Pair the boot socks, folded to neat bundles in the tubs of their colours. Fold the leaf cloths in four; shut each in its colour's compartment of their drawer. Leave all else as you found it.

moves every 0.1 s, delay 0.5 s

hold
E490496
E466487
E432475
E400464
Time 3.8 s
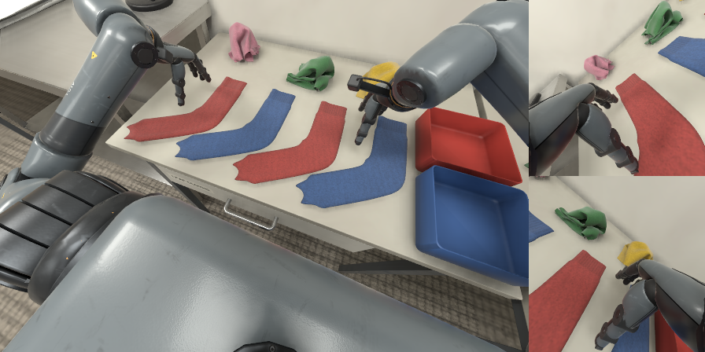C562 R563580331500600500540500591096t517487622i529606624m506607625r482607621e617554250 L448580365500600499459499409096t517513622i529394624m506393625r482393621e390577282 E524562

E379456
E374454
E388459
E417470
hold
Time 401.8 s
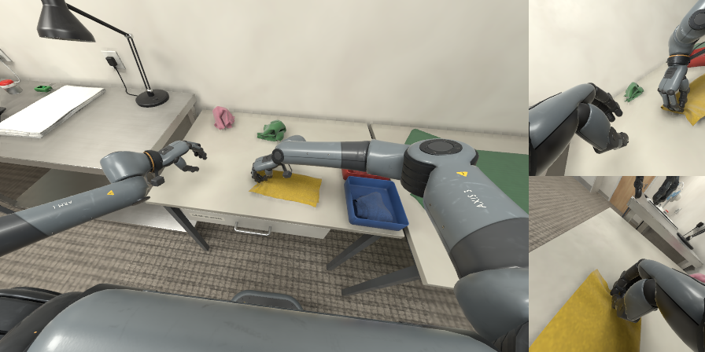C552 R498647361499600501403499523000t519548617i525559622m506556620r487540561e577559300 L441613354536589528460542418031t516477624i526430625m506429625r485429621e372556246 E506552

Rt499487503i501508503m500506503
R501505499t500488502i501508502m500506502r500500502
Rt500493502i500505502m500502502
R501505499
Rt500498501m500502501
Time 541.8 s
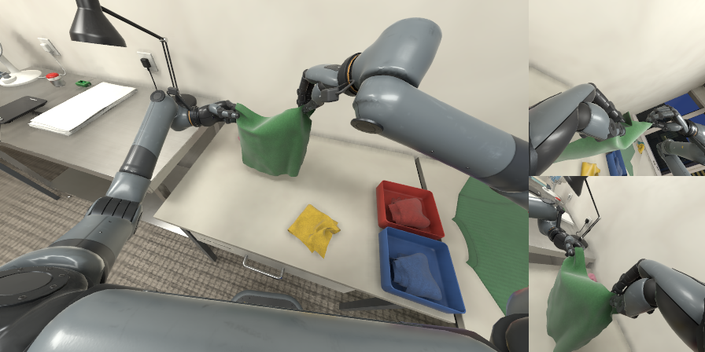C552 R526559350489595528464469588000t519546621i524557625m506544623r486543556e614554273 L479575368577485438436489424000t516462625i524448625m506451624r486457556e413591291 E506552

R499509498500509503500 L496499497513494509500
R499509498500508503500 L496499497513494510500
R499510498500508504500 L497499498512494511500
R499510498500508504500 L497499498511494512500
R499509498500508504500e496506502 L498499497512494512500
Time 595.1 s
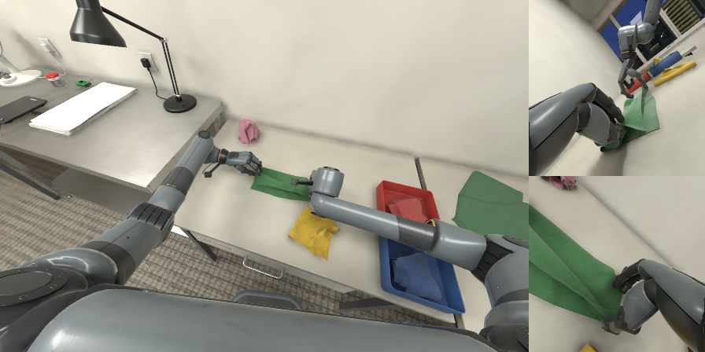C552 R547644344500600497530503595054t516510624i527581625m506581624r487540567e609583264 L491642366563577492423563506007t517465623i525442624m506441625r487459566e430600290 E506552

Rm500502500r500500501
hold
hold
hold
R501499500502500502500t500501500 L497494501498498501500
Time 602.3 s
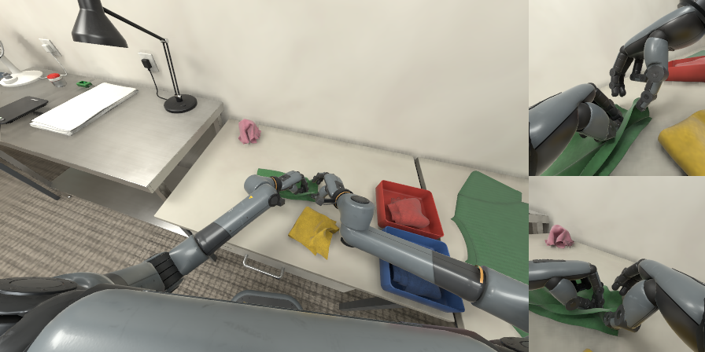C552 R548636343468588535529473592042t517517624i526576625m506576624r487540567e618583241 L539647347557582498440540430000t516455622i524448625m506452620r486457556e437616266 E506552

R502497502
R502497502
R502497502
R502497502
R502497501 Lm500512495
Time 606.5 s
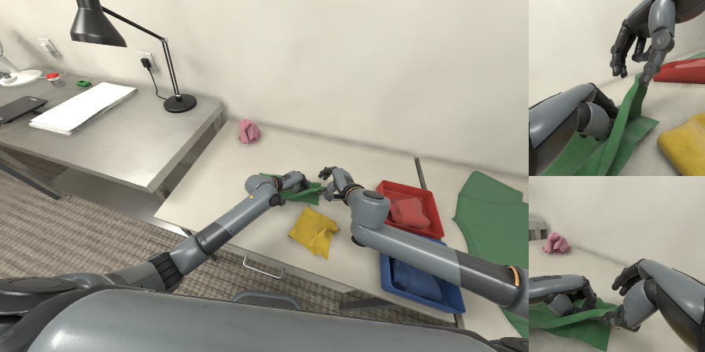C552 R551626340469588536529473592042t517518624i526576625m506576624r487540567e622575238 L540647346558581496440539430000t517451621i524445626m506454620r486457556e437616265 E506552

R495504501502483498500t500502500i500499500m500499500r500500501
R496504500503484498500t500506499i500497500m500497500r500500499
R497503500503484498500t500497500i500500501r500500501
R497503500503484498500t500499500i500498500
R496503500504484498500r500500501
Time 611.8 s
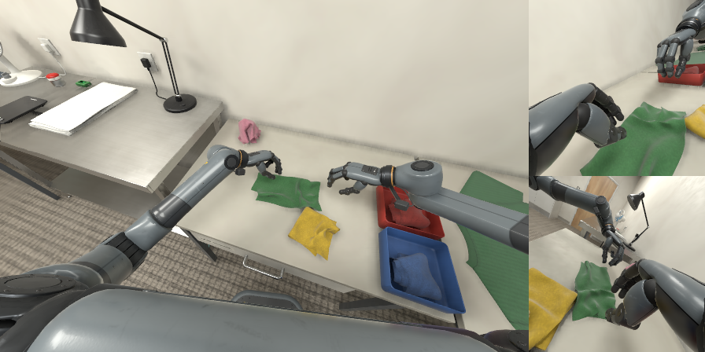C552 R563622333467594513424466555029t517524624i526570625m506570625r487540567e627555241 L508629355552584485431531434014t517468624i525438625m506438625r487459567e416606274 E506552

R511496500498506499500t500498500i500501500m500501500 L464495512501504503500t500501500i500499500m500499500
R510496500498506500500 L467496511501504502500t500505500i500495500m500495500
R508497500498506500500i500501500m500501500 L471497510501503502500t500502500i500499500m500499500
R506498500499504500500 L477498508501503502500t500504500i500496500m500496500
R504499500499503500500 L483499506
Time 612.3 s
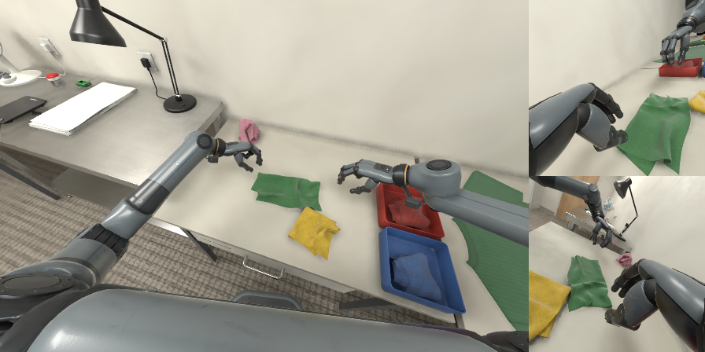C552 R570619333470594513432469566033t516522623i526572625m506572625r487540567e627549237 L488625362547587484425529440024t517473624i525433625m506433625r487459567e407599276 E506552

L491500503
hold
R500500500
hold
hold
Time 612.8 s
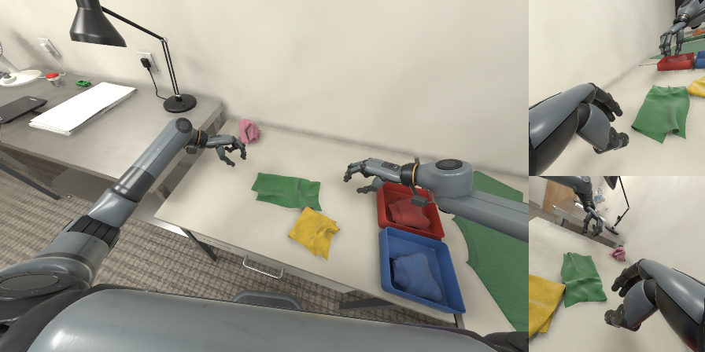C552 R575617333471595513438471573036t516521623i526573625m506573625r487540567e628545235 L472623367543589483421528446033t517478624i526428625m506428625r487459567e404594279 E506552

hold
R500500499
R500499497
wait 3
E505501
E523505
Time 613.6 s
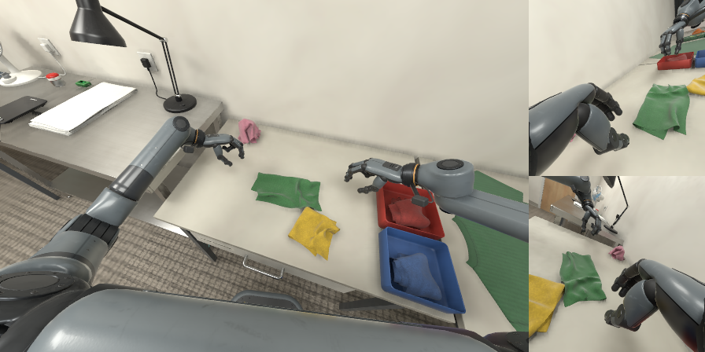C552 R575617333471595512439472574036t516521623i526573625m506573625r487540567e628544234 L471623368542589483421527446036t517479624i526427625m506427625r487459567e404594280 E506552

E551511
E584517
E614524
E637529
E651532
E656533
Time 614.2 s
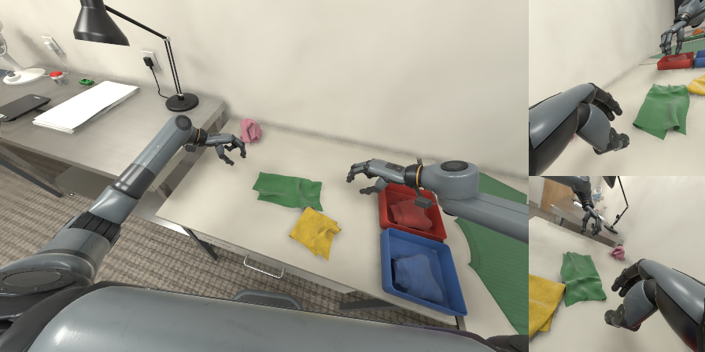C552 R578617331472595513441472576036t516521623i526573625m506573625r487540567e628544230 L475623368542589482419527448036t517479624i526427625m506427625r487459567e405593282 E507552

E651531
E636528
E612523
E581517
E547510
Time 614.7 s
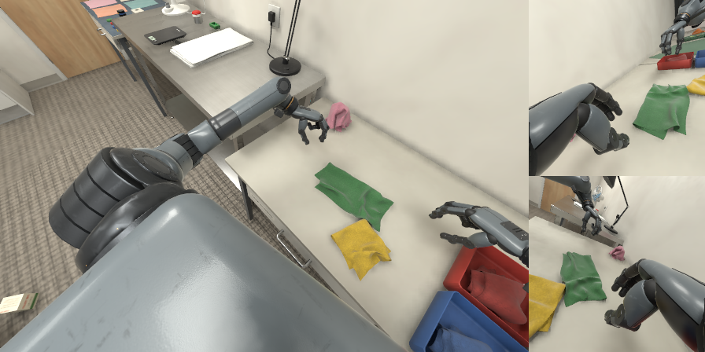C559 R622614271484595527494472596036t516521623i526573625m506573625r487540567e607541160 L557620360524589461404527502036t517479624i526427625m506427625r487459567e451591328 E542560

hold
hold
hold
hold
hold
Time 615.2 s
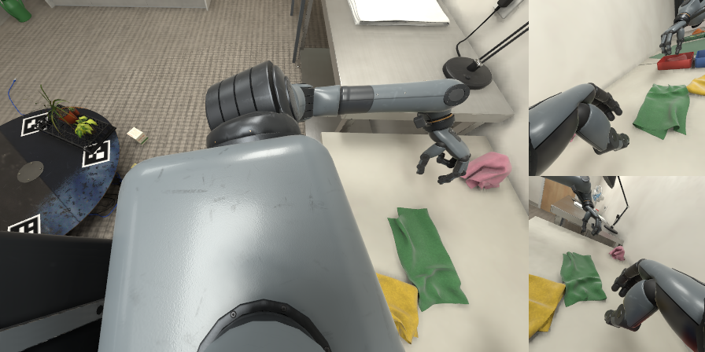C568 R619612186505595531557472577036t516521623i526573625m506573625r487540567e536539111 L627618296494589455428527563036t517479624i526427625m506427625r487459567e525588339 E582568

hold
E498500
E484496
E458490
E426482
E395475
E369469
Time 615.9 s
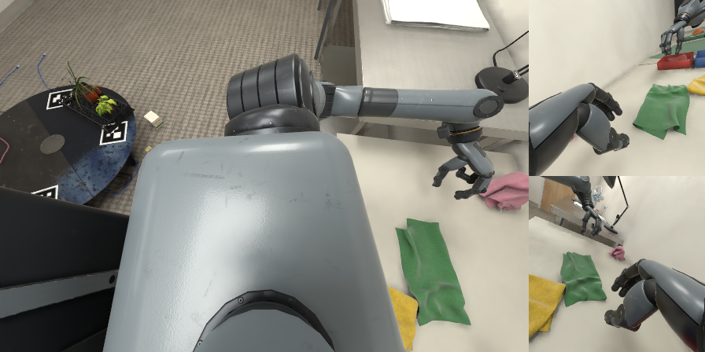C568 R615611177507595530562472573036t516521623i526573625m506573625r487540567e526538109 L631618286490589455433527569036t517479624i526427625m506427625r487459567e533588337 E586569

E352466
E344464
E346464
E359467
E379472
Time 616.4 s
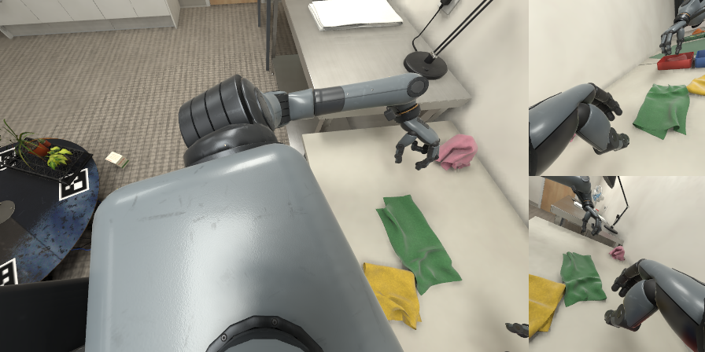C564 R627613216497595531536472589036t516521623i526573625m506573625r487540567e566540123 L607619324505589455414527543036t517479624i526427625m506427625r487459567e498589341 E567564

E409479
E443487
hold
hold
hold
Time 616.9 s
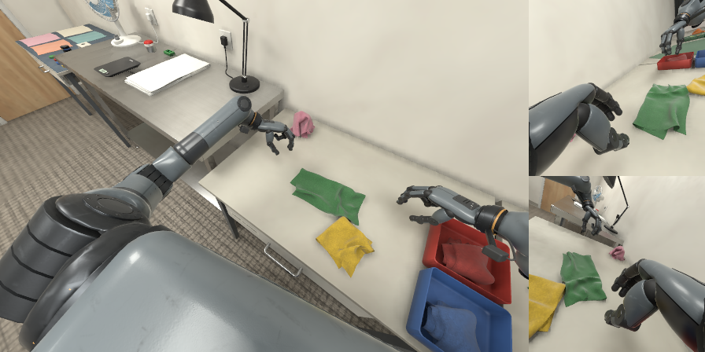C553 R600616310476595519460472587036t516521623i526573625m506573625r487540567e625543201 L508622371537589472409527468036t517479624i526427625m506427625r487459567e420593303 E521554

hold
hold
hold
hold
B495500500
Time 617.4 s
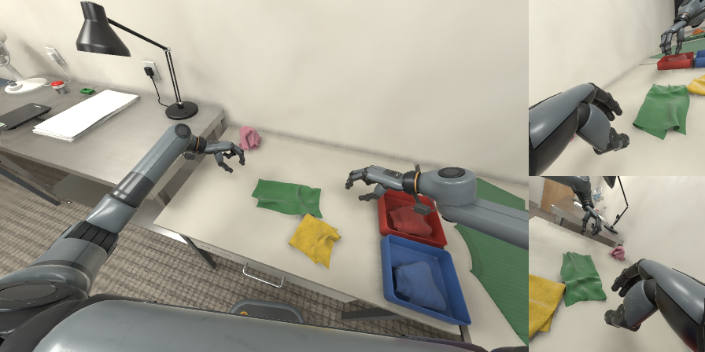C550 R575617332471595513439472574036t516521623i526573625m506573625r487540567e628544233 L471624367542589483421527446036t517479624i526427625m506427625r487459567e404594279 E506550

B484500500
B470500502
B458499508
B448499511
B442498509
B438498507
B438498506
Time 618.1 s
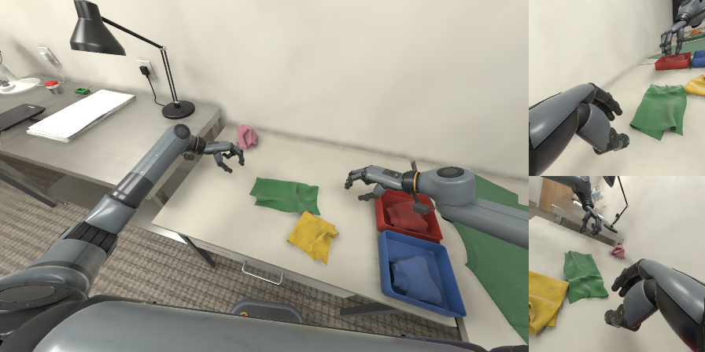C550 R575618332471595512439472574036t516521623i526573625m506573625r487540567e628544234 L471624366542589482421527445036t517479624i526427625m506427625r487459567e403594279 E506550

B441498504
B447498503
B456498502
B468498499
B481498498
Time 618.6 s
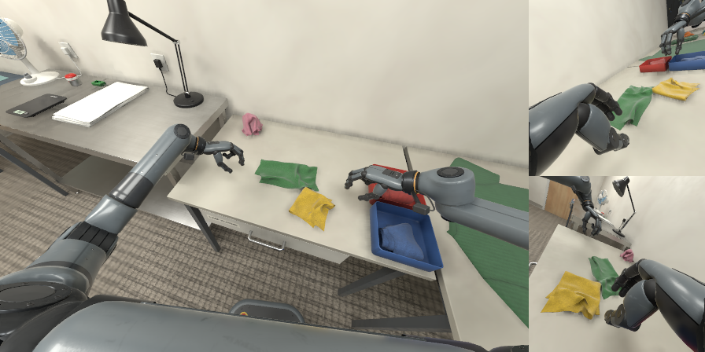C550 R575617332471595512439472574036t516521623i526573625m506573625r487540567e628544236 L471624367542589483421527445036t517479624i526427625m506427625r487459567e404594282 E506550

hold
hold
hold
hold
hold
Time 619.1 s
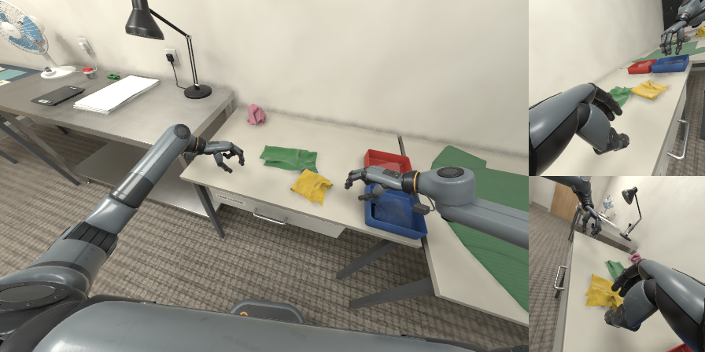C550 R575617333472595513439472574036t516521623i526573625m506573625r487540567e628545235 L471623368542589483421528446036t517479624i526427625m506427625r487459567e404594281 E506550

hold
hold
hold
R500500501 B500500500
R498498504502501500500
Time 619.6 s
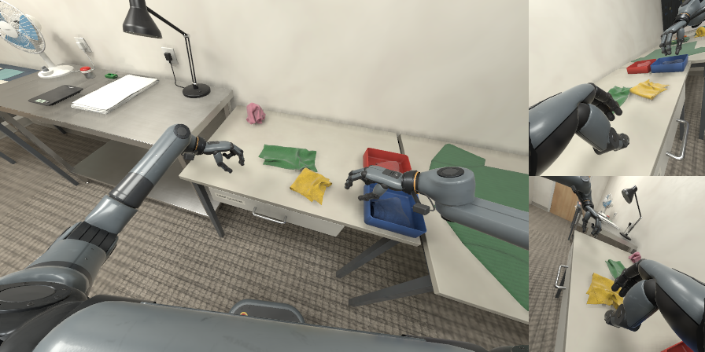C550 R575618332471595512439472574036t516521623i526573625m506573625r487540567e628544233 L471624367542589483421527446036t517479624i526427625m506427625r487459567e403594279 E506550

R494496513505502501500
R490493524509503502500
R487490535513506503500
R486487543515509503500e497529513
R487485547516512503500e494535516
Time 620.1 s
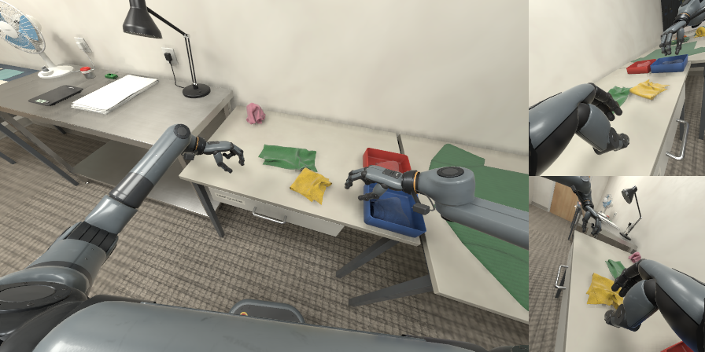C550 R575617333472595513439472574036t516521623i526573625m506573625r487540567e628545233 L471624367542589483421527446036t517479624i526427625m506427625r487459567e403594279 E506550

R488484549516515503500e491540516
R491486548513517503500
R494490544509519503500
R498495539505520503500e477550516
R499502532500520502500e473548515
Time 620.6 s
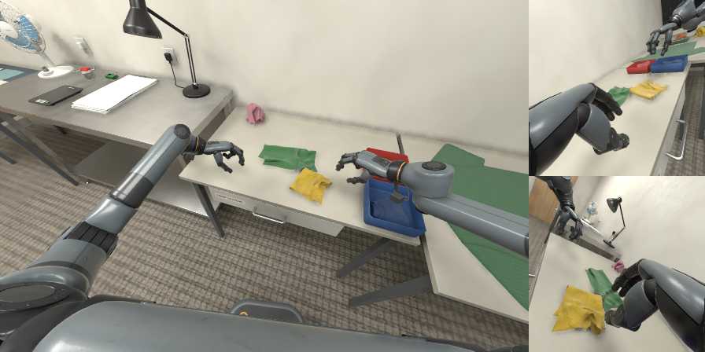C550 R569612350470589535448454572036t516521623i526573625m506573625r487540567e627555238 L471624367542589483421527446036t517479624i526427625m506427625r487459567e403594279 E506550

R498510524495518502500e470545515
R495516515491515502500e468541513
R491522508487511503500e467536511
R488523502486507503500e468530510
R487522498487504502500e471524507
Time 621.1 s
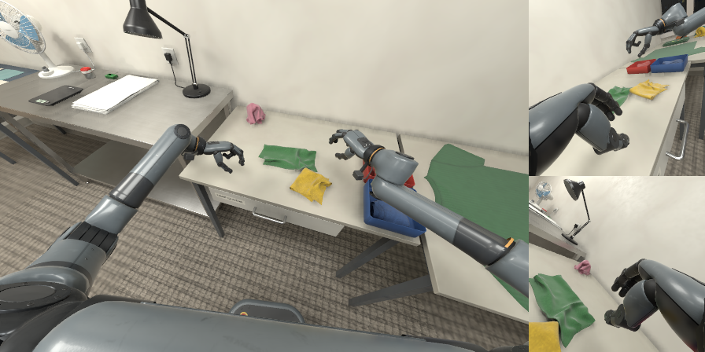C550 R566607375480580557476440576036t516521623i526573625m506573625r487540567e619577247 L471624367542589483421527446036t517479624i526427625m506427625r487459567e403594279 E506550

R487519495489502501500e476518506
R488514495491501501500e482512505
R491509496494500501500e488508503
R496503498497500501500
hold
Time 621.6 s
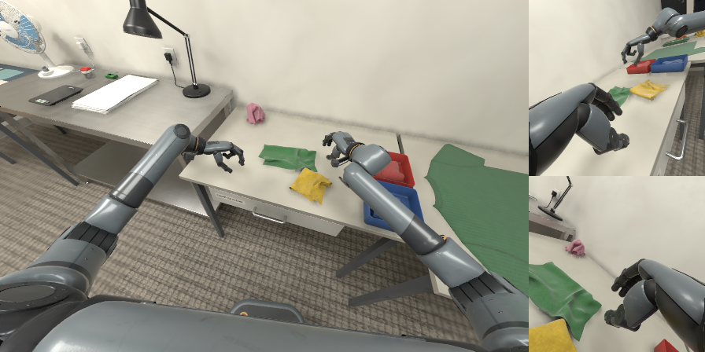C550 R562617380487589543495456590036t516521623i526573625m506573625r487540567e603596254 L471624367542589483421527446036t517479624i526427625m506427625r487459567e403594279 E506550

hold
hold
R500500501t500501500i500499500m500499500 L501500501t500499500i500501500m500502500
R499501503i500498500 L505500507501497501500
R498503505500501500500t500503500i500497500m500497500 L511500514502494501500t500496500i500504500m500503500
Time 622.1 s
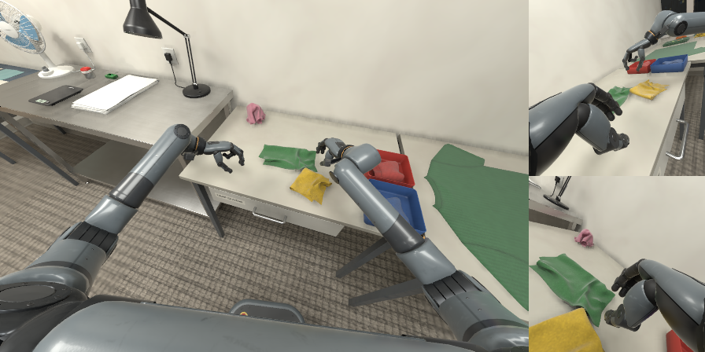C550 R558623378485594532497467594036t516521623i526573625m506573625r487540567e595603256 L471624367542589483421527446036t517479624i526427625m506427625r487459567e404594279 E506550

R498505508500503500500 L517502521503490502500t500496499i500502499m500501499
R498506510500504500500t501508499i500496499m500496499r500500498 L521504526504488502500t501491498i500504499m500503499r500500498
R497507511500503499500t500504500i500495500m500495500r500500499 L523504528504487502500t500496500i500504500m500505500r500501500
R496508511500503500500t500503500i500495500m500495500r500500501 L523505528504487503500t500498500i500502500m500501500r500500499
R497509512500504500500t500502500i500496500m500495500r500500501 L523507527504486503500t500502501m500500501r500500501
R497509512t500503500i500495500m500495500 L523508526505486503500t500498500i500504500m500504500
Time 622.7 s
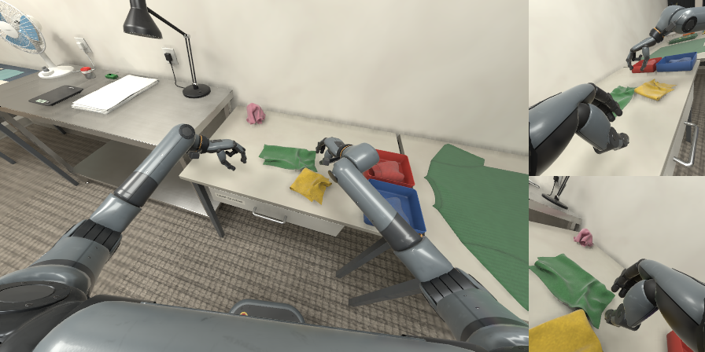C550 R557623379486594532498467594032t517522623i526571625m506571625r487540567e594603257 L474624372542590487424527441031t517477624i526429625m506429625r487459567e405594281 E506550

R497509512501503500500i500495500m500496500 L525508525505486503500t500497500
R497510513501504500500t500503500i500495500m500495500 L526509524505486503500t500496500m500505500
R497511513501504499500t500503500i500496500 L528512524505485503500t500497500i500504500m500505500
R496511514501503500500t500503500i500495500m500495500 L529514525505484504500t500497500i500504500m500505500
R497514513501503500500t500504500i500495500m500495500 L528517524504484504500t500497500i500505500m500505500
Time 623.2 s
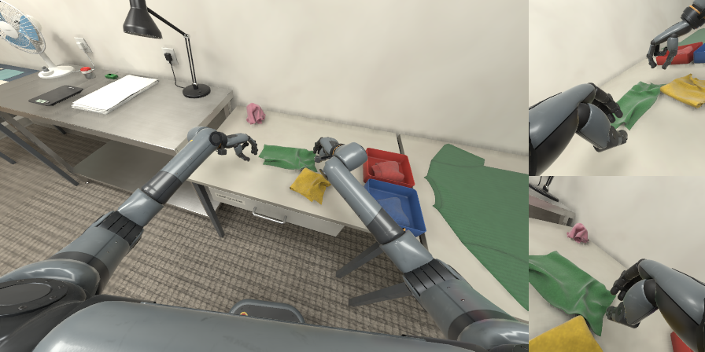C550 R556628386488594533504467594020t517528623i525565625m506564625r487540567e588604262 L486627387539592503438528426024t517472623i525433624m506432625r487460566e414596286 E506550

R498515513501504500500i499494500m500495500 L525519520504485504500t500496500i500505500m500505500
R499518510t500504501i500495500m500495500 L517520513504488503500i500505500m500505500e532503501
R499518507501501500500t500504501 L509519507503493502500t500496500i500505500m500505500e517500501
R500517504t500505500 L503519503t500496500i500505500m500505500e506498502
R500515503t500506500 L501515502501499500500t500496500i500504500e500497503
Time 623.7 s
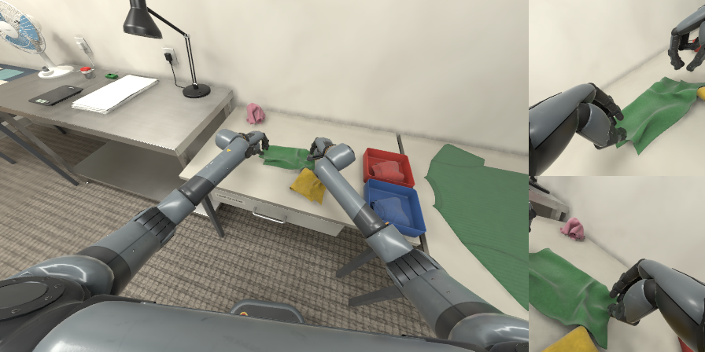C550 R554633393490593535510466594008t517532623i524557625m506557625r487540567e581605267 L500633401531593519458531415011t517467623i525439625m506440624r487460567e431600291 E506550

R500509501t500506498i500497499m500497499 L499509501t500496500e498498502
Rt501511496i500494498m500495497r500500497 Lt500498500
R500500499t502518493i499488496m500490496 Lt500495498i500504498m500503498r500500499
Rt502518493i499488496m500491496r500500497 Lt501488496i499508497m500506497r500500497
R500500500r500500497 Lt502483493i499510496m500508496
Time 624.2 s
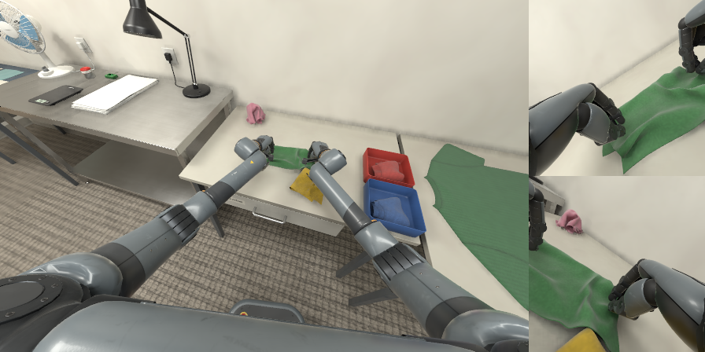C550 R554643397491593536513465593000t517538624i524552625m506551625r487540567e575605270 L506643406524593527469533411000t517462623i524447625m506448625r487460567e446600293 E506550

Ri499489495m500493496r500500497 Lr500500497
R500500500t503518493m500493496r500500497 Lr500500497
R500503500i499489495r500500497 L500503500r500500497
R500505500 L500505500r500500497
R500505500r500501498 L500505500r500500497
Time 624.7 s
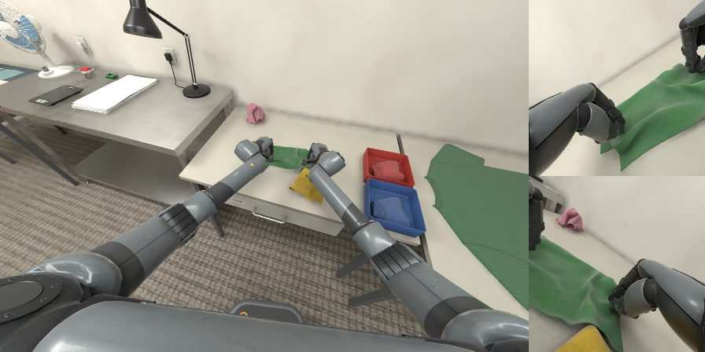C550 R554644398491593536513465593000t516542623i524550625m506547624r487540563e574605271 L506644406524593527470534411000t517459623i524449624m506451624r487460565e445599293 E506550

R500503500r500501498 L500503500
R500502499 L500502500r500499498
R500502499r500501499 L500502499r500499498
R500502500 L500502499i499510496m500507496
R500502500r500501499 L500502500r500499499
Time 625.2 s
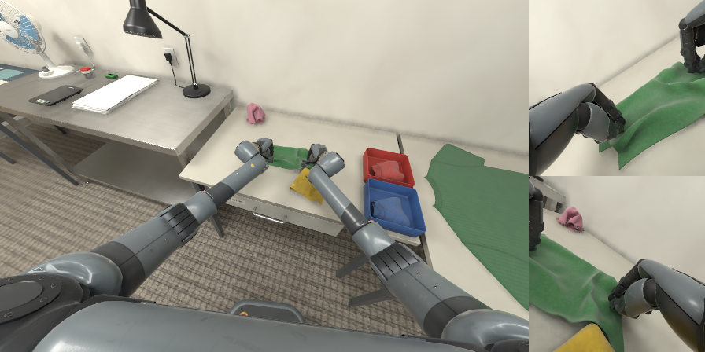C550 R554646398491593536513465593000t516542623i524550625m506547624r487540559e573605271 L506646406524593527470534411000t517458623i524449625m506452623r487459560e445599293 E506550

R500503500m500493496 L500503500r500499499
L500503500r500499499
R500503500
hold
hold
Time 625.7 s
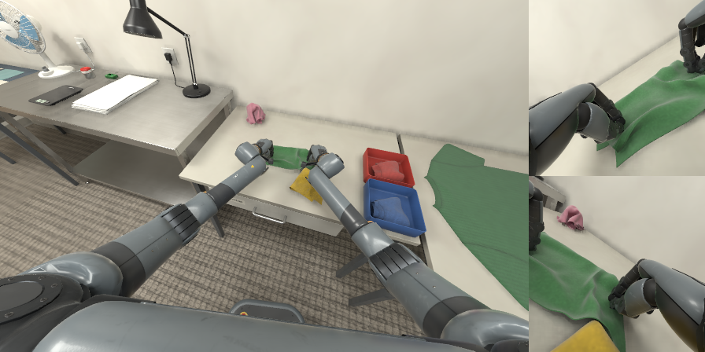C550 R554647398491593536513465593000t516542623i524550625m506547624r487542557e573605271 L506647406524593527470534411000t517458623i524449625m506452623r487458557e446599293 E506550

R499503502 L498503502
R495503506 L494503506
R491503511 L490503511
R487503514 L486504515
R484503514 L482504515
R482503512 L480503512
R481503510 L480503510
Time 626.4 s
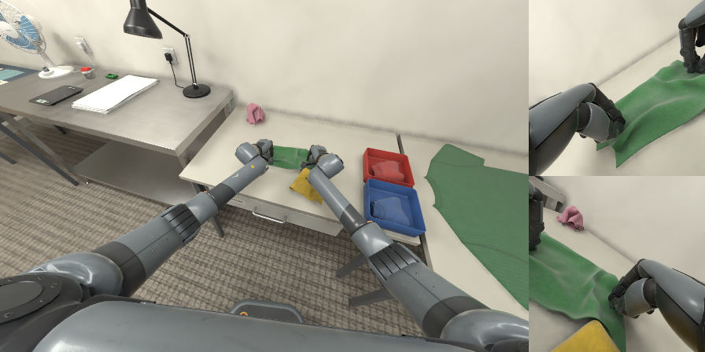C550 R553647398491593536513465593000t516543623i524551625m506546623r486542556e572605271 L506647407524593527470534411000t517457622i524449625m506452623r486457556e446599294 E506550

R480503508 L479504509
R479503508 L478504509
R480503507 L477503508
R479503507 L478504508
R479503506 L478504508
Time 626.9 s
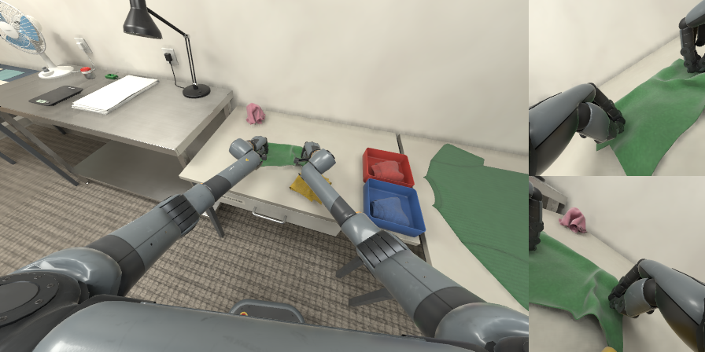C550 R547647404491593536513465593000t517543623i524551625m506546623r486542556e565602278 L499647413524593527469534411000t517457622i524448625m506452623r486457556e445595298 E506550

R479503504 L478504506
R478503501 L476503504
R477503497 L476504501
R478503493 L477504497
R480503490 L480504493
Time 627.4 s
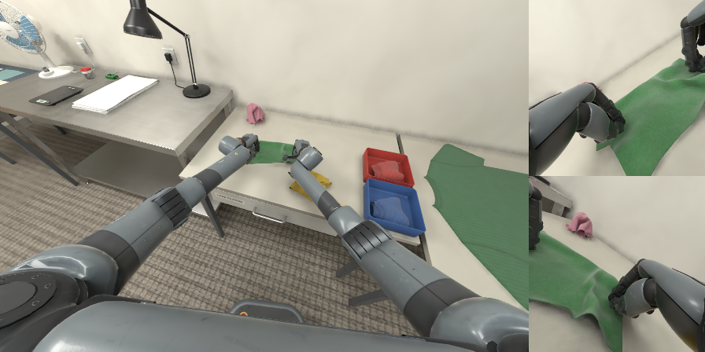C550 R536647408491593536513465593000t517543623i524551625m506546623r486542556e557599283 L488647417524593527470534411000t517457622i524448625m506452623r486457556e441591301 E506550

R485503487 L485504489
R489504484 L489504487
R491504482 L490504485
R491504480 L491504483
R491504479 L491504482
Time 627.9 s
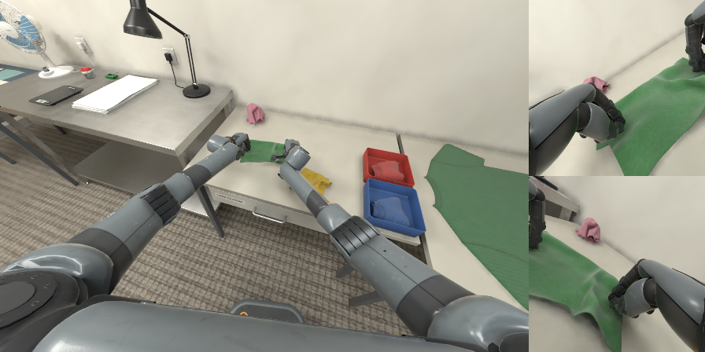C550 R525647407491593536513465593000t517543623i524551625m506546623r486542556e551598283 L477648418524593528470534411000t517457622i524448625m506452623r486457556e434589301 E506550

R491504479 L491504482
R491504479 L491504481
R491504478 L491504480
R492504478 L492504480
R493504479i499487495 L492504480
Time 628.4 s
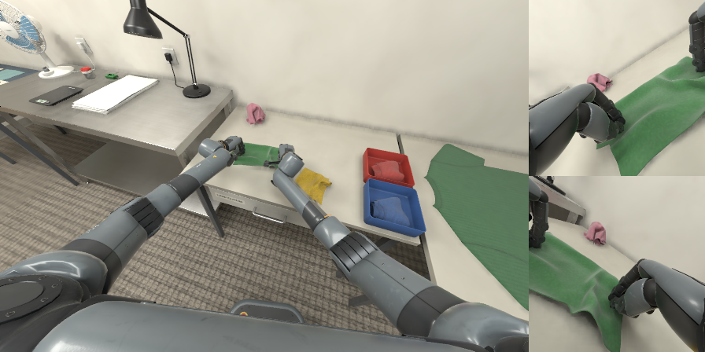C550 R518647399491593536513465593000t517543623i524551625m506546623r486542556e551604276 L470648412524593528470534411000t517457622i524448625m506452623r486457556e424594294 E506550

R493504480 L493504481
R492504480 L493504481
R492504479 L492504480
R493504479 L492504480
R493504479 L492504480
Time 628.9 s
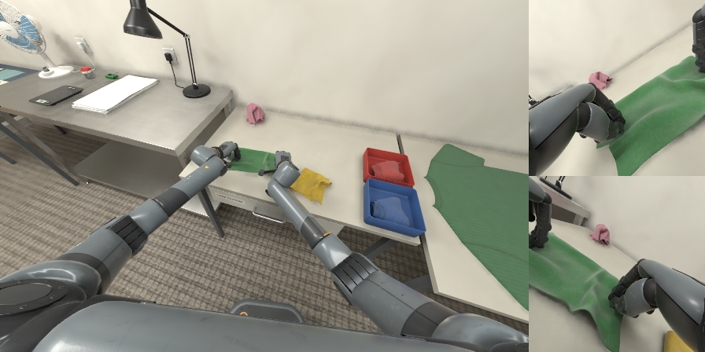C550 R514647387491593537513465593000t517544623i524552625m506545623r486542556e551611266 L466648402524593528470534411000t517457622i524448625m506452623r486457556e415599284 E506550

R492504480 L492504480
R492504480 L492504479
R493504479 L492504479
R493504479 L492504479
R493504480 L493504480
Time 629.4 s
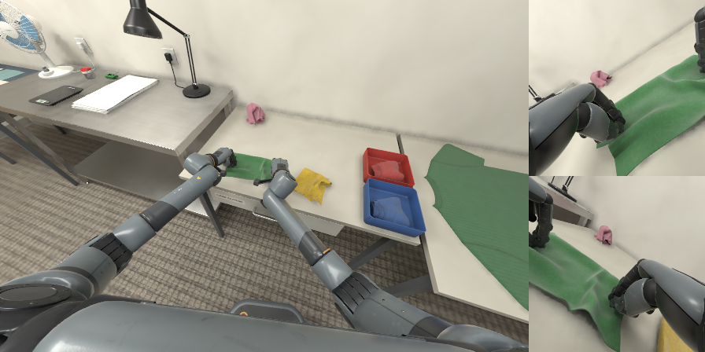C550 R510647377491593537513465593000t517544623i524552625m506545622r486542556e551615257 L462648391524593528470534411000t517457622i524448625m506452623r486457556e409602275 E506550

R493504482 L493504482
R495504486 L494504485
R496503489 L496504489
R497503493 L497504493
L498504496
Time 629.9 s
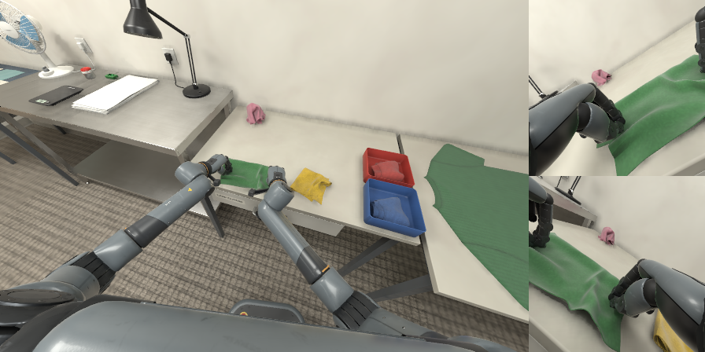C550 R506647366491593537513465593000t517544623i524552625m506545622r486542556e550618248 L458648381524593528470534411000t517456622i524448625m506452623r486457556e403603265 E506550

hold
hold
hold
hold
hold
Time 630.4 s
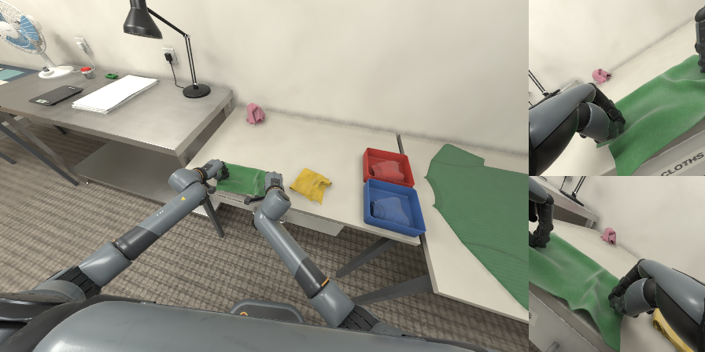C550 R503647359491593536513465593000t517544623i524552625m506544622r486542556e549620242 L456648374524593528469534411000t517456622i524448625m506452623r486457556e400603258 E506550

hold
hold
hold
hold
hold
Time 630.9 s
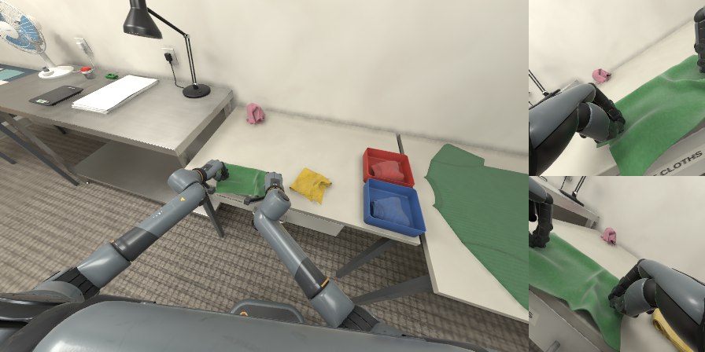C550 R503647359491593536513465593000t517544623i524552625m506544622r486542556e549620242 L456648373524593528469534411000t517456622i524448625m506452623r486457556e399603258 E506550

hold
R500504499
R499503496
R498503493
R498503491
R498503491
R498504491 L499503500
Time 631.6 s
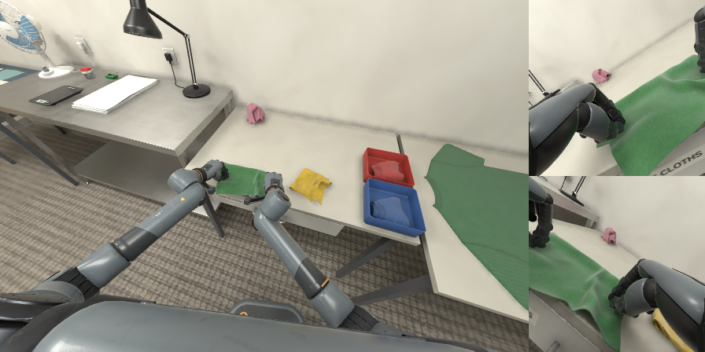C550 R503647359491593536513465593000t517544623i524552625m506544622r486542556e549620242 L456648373524593528469534411000t517456622i524448625m506452623r486457556e399603258 E506550

R498503491
R499503494
hold
hold
hold
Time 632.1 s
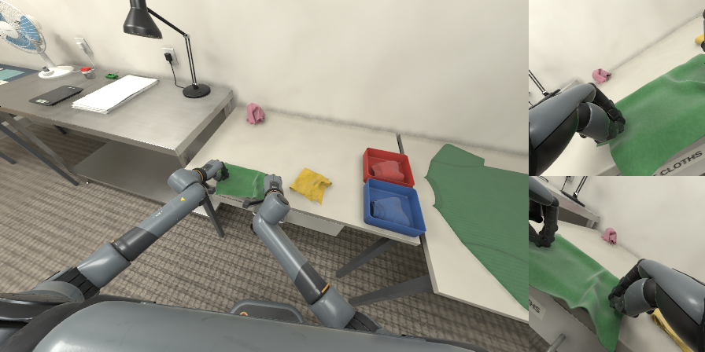C550 R502647355491593536513465593000t517544623i524552625m506544622r486542556e549620239 L456648373524593528469534411000t517456622i524448625m506452623r486457556e399603258 E506550

hold
hold
hold
R500495499500501500500e507500503 L499496499500499500500
R500487498501501500500t502515494m500496498e514500507 L499488498501499500500m500506497
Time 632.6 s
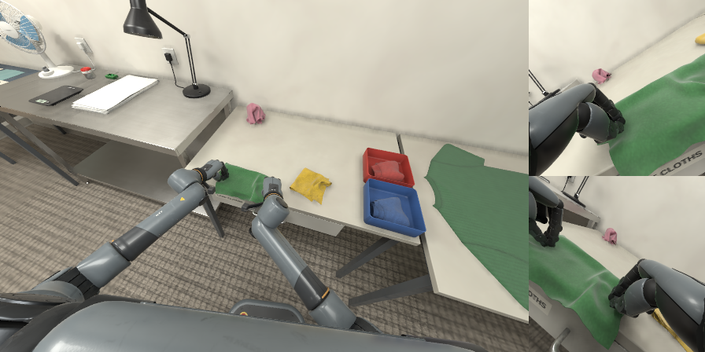C550 R502647353491593536513465593000t517544623i524552625m506544622r486542556e549620237 L456648373524593527469534411000t517457622i524448625m506452623r486457556e399603258 E506550

R499481497503501499500t501510495i499491496m500500499r500500502e517499507 L499482497503500499500t502491496i499507497m500503498r500501502
R499481493506501499500t500503499i500497498m500505501r500498506e517499504 L498481493505500497500t501499500i500501499m500497500r500501505
R497485486509501500500t500492500i501507500m500514502r500499507e520500496 L495485484508501495500t500508501i501490501m500489501r500502509
R497491479512502500500t500496501i500502500m500509503e523500490 L492491475511502494500t500505501i500496500m500493501r500501508
R497496473514503500500t499490501i501506499m500512502r500499505e524500487 L489495470512502494500t500509501i501493500m500490501
R497499470514502500500t500496501i500502500m500504501e520500483 L489497467512502493500t500504501i500498500m500497501r500500502
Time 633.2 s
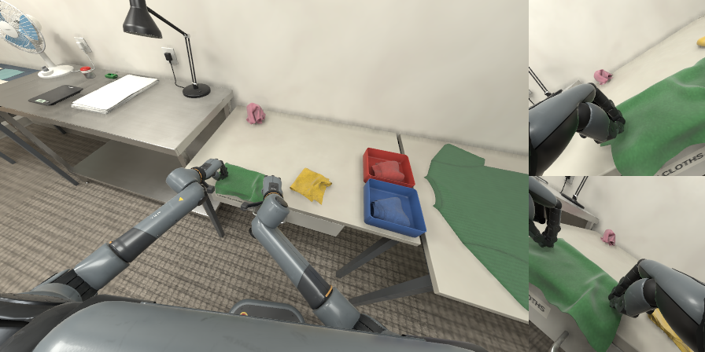C550 R502644352492592537514464592000t517544623i524552625m506544622r486542556e552620238 L455644372524593529470535411000t517457622i524448625m506452623r486457556e399603256 E506550

R498504471514502500500t500492500i501508500m500508500e515499481 L489502468513503492500t500508501i501493500m500493501
R497508473514501500500t500498500i500502500m500502500r500500501 L488508470513504492500t500502500i500498500m500498500
R497514475514501499500t500493500i501507500m500506500 L489514473513504493500t500507500i501493500m500493500
R498519479514501499500t500498500i500502500m500502500 L491519476512503493500t500501500i500499500m500499500
R499521485512500500500t500493500i501507500m500507500 L494521484510503494500t500506500i501494500m500494500
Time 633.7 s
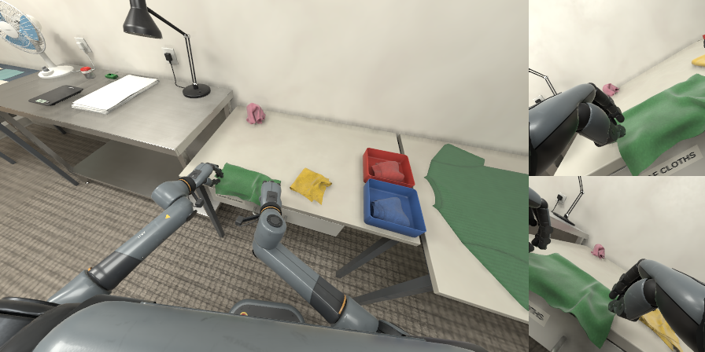C550 R501638342494583556517446582004t517537623i524557625m506557624r487540565e563620235 L452638362533584543472552419007t517465623i525441625m506441624r487459566e396603242 E506550

R499520492509500500500t500498500i500501500m500502500 L497520491507502495500t500501500i500499500m500499500
R500518497505500499500t500494500i501506500m500506500 L499517496505501497500t500505500i501495500m500494500
R500515499503500499500 L500513498503501498500m500496500
R500508499502500500500t500496500 L500507499
Ri500501500
